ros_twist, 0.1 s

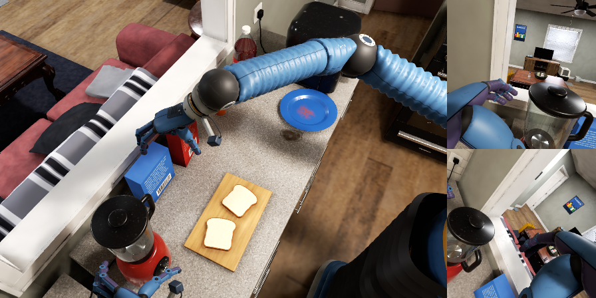R 821 267 478, 11 7 -99, 85 50 13, 116, tips 15 -25 140, 24 109 142, 6 109 142, -9 31 71. L 748 523 355, 44 -68 -58, -87 -49 -9, 116, tips 15 44 128, 23 -128 131, 6 -128 131, -11 -129 127. Camera 447 625 1187, 30 -49 -82, -86 -50 -2

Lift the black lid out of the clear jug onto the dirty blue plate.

right_twist: {linear: {x: 0.008, y: 0.100, z: -0.047}, angular: {x: 0.05, y: -0.06, z: 0.06}}
right_gripper: {position: 0.116}
right_thumb: {thumb_x: 0.000, thumb_y: 0.000, thumb_z: 0.000}
right_index: {index_x: 0.000, index_y: 0.000, index_z: 0.000}
right_middle: {middle_x: 0.000, middle_y: 0.000, middle_z: 0.000}
right_ring: {ring_x: 0.000, ring_y: 0.000, ring_z: 0.000}
left_twist: {linear: {x: 0.049, y: 0.044, z: -0.089}, angular: {x: -0.26, y: -0.04, z: 0.06}}
left_gripper: {position: 0.116}
left_thumb: {thumb_x: 0.000, thumb_y: 0.000, thumb_z: 0.000}
left_index: {index_x: 0.000, index_y: 0.000, index_z: 0.000}
left_middle: {middle_x: 0.000, middle_y: 0.000, middle_z: 0.000}
left_ring: {ring_x: 0.000, ring_y: 0.000, ring_z: 0.000}
